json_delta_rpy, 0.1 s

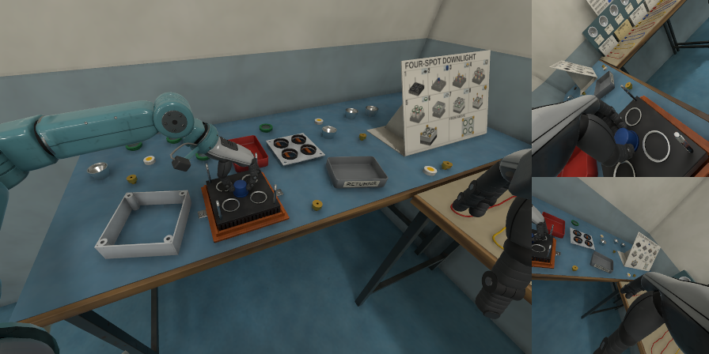R 400 -93 250, 0 0 -100, 100 0 0, 96, tips 15 -12 123, 21 106 124, 4 106 125. L 517 275 69, 0 0 -100, -70 71 0, 25, tips 14 -27 124, 22 -67 125, 4 -68 125. Base. Camera 199 39 442, 67 35 -66, 46 -89 0

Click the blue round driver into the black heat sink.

{"left": {"position": {"x": 0.4, "y": 0.0, "z": 0.8}, "grip": 0.28, "middle": {"middle_x": -0.1, "middle_y": -1.1, "middle_z": 0.1}}}
